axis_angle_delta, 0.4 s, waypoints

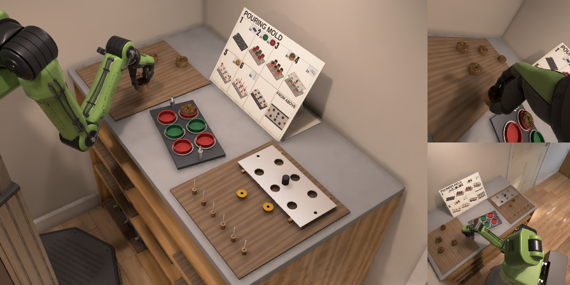R 496 -154 109, 0 0 -100, 100 0 0, 41, tips 15 16 125, 23 72 125, 7 72 126, -10 41 57. Base. Camera -576 -1015 1120, 64 34 -69, 48 -88 1

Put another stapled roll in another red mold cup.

position: -2.7 -8.9 0.4; rotation: 0.01 -0.01 -1.00 21.1; gripper: 2.6; thumb: 0.1 1.4 -0.2; index: -0.1 -0.7 -0.2; middle: 0.0 -0.9 -0.3; ring: 0.0 0.1 -0.1
base: 0.0 0.0 0.1
